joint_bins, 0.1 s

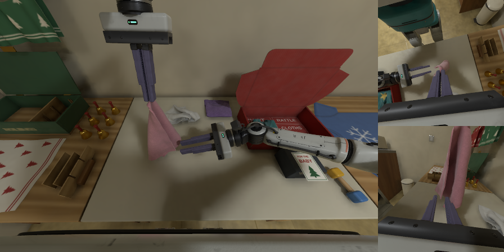R joints 60 49 -90 104 -33 31 -92, 397 19 127, -3 95 -31, 100 3 0, 26. L joints 116 21 -95 77 126 -109 -125, 426 105 343, -27 2 -96, 9 100 0, 3. Torso joints 346. Base. Head 0 50. Camera 147 0 550, 64 0 -77, 0 -100 0

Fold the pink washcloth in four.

128 126 128 127 127 127 129 51 128 128 128 128 128 128 128 11 128 128 128 128 128 128
